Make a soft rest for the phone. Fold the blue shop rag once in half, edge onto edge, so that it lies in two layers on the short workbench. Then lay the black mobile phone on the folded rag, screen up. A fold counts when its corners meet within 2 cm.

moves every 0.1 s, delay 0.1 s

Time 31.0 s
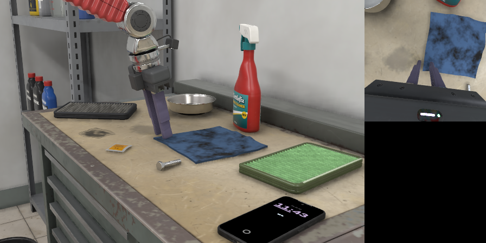C514 R488573501519597511551500414029

R500501500
R500501500500500500472
hold
hold
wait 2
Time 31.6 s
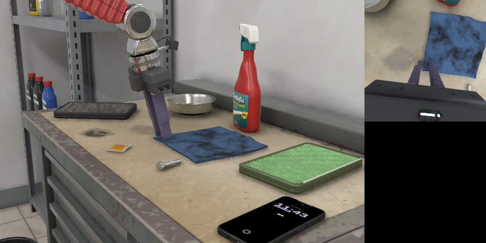C514 R488574501520597511551499414020

hold
hold
hold
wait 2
R505492497499496500500
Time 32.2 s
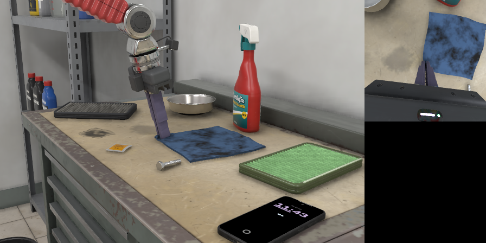C514 R488573501520597511551499414003

R510483493499492500500
R517475487498488499500
R522474482497487498500
R526477476497488498500
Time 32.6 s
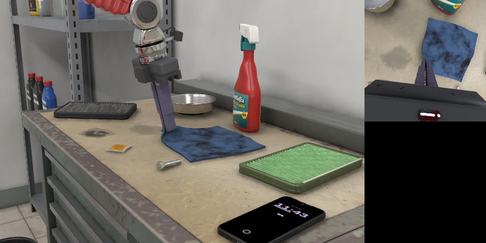C514 R493567498519597512561497421003

R526483474498491499500
R522490477499494499500
R516495484
R508497491
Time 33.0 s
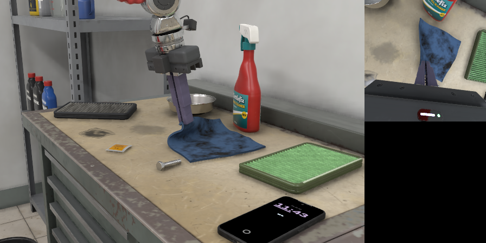C514 R502561488519597512570495429003

hold
hold
hold
R504498488500504500500
R508497475501509501500
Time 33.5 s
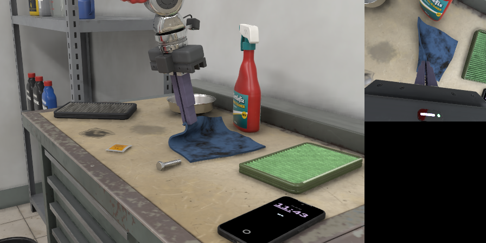C514 R503561487519597512570495429003

R512497463502513501500
R513500460503515501500
R513504458502515501500
R510510462502512501500
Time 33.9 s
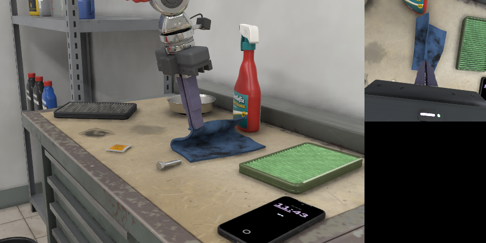C514 R508560474520597511558497418003

R503515478501507501500
R496519495
R492519507
R492515509500501500500
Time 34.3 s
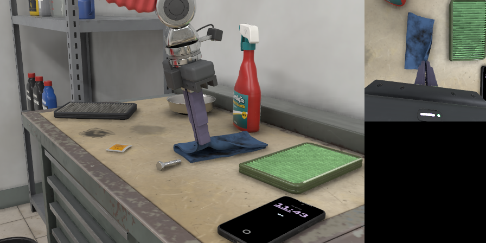C514 R509566464520597511548500412003

R495508506
hold
hold
hold
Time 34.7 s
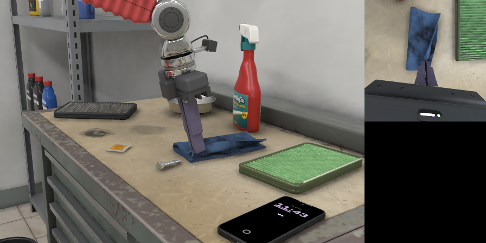C514 R507571467520597511548500412003

hold
R500489501
R499479502
R497471505
R495473508
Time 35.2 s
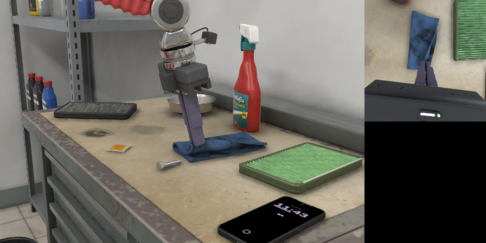C514 R507566467520597511548500412003

R493482512
R492492514
R494499510
hold
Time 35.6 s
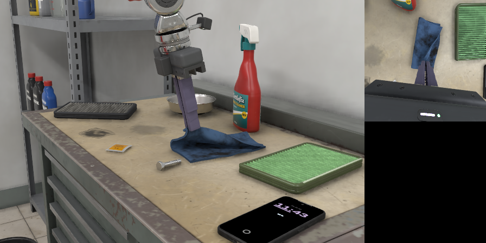C514 R504560472520597510547500412003

hold
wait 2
R504507495
R508515489
R508520487
